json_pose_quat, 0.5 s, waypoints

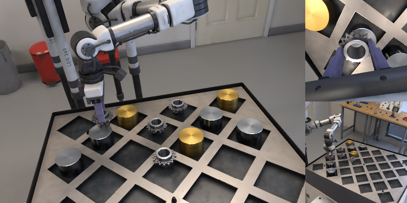R 560 -188 111, 10 -5 -99, 90 -42 12, 46. Base. Camera 1187 -353 676, -66 37 -65, 55 83 -8
{"arm": {"position": [0.560, -0.188, 0.111], "rotation": [0.051, 0.841, 0.538, 0.030], "gripper": 0.046}, "base": [0.000, 0.000, 0.000]}

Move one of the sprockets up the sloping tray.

{"arm": {"position": [0.645, -0.151, 0.109], "rotation": [0.052, 0.841, 0.538, 0.031], "gripper": 0.036}}
